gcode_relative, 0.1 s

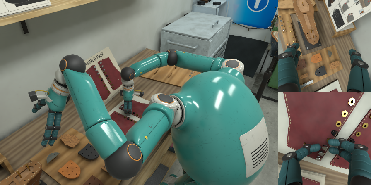R 400 170 849, 0 0 -100, -73 68 0, 18, tips 0 -18 129, 12 16 131, -12 17 131. L 244 625 1129, 20 54 -82, 98 -7 19, 126, tips 0 75 145, 12 -74 147, -12 -74 147. Base. Camera -338 676 1611, 64 -50 -58, -62 -79 0

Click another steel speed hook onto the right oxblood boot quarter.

T1 G91 G1 X0.0 Y0.0 Z2.8 A0.0 B0.0 C0.0 S17.0
T1 M100 (thumb) 0.0 1.0 0.0
